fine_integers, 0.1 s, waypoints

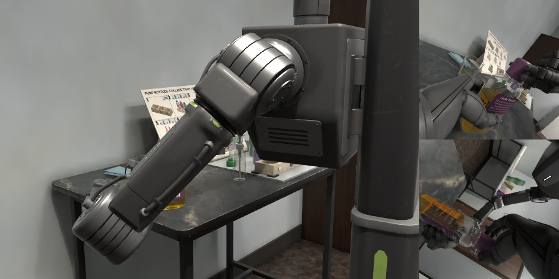R 417 -71 151, 75 60 -26, -62 78 2, 30, tips 12 18 105, 21 60 105, 5 60 105, -9 34 55, -18 33 50. L 420 -67 62, -59 -78 -22, -79 61 -3, 38, tips 13 -15 104, 19 -66 105, 3 -65 105, -10 -65 102, -23 -64 92. Base. Camera -190 805 397, 48 -85 -20, -87 -49 -1
41716,-7091,15076,-6002,17602,4854,2960,1208,1811,10491,2060,6043,10543,524,6020,10546,-850,3403,5543,-1765,3297,4966,41973,-6662,6243,7950,-16691,6796,3825,1308,-1476,10446,1869,-6574,10536,336,-6548,10519,-1036,-6493,10178,-2295,-6374,9182,0,0,0

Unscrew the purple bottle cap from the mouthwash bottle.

41664,-7019,14968,-5969,17611,4890,1225,1608,5111,9091,1860,4443,10043,424,4720,9946,-850,3403,5243,-1765,3297,4766,41913,-6670,6076,8058,-16668,6812,2291,1708,-6176,8046,1669,-3674,9636,436,-5048,10019,-936,-5793,10078,-2242,-6323,9182,10,-31,8
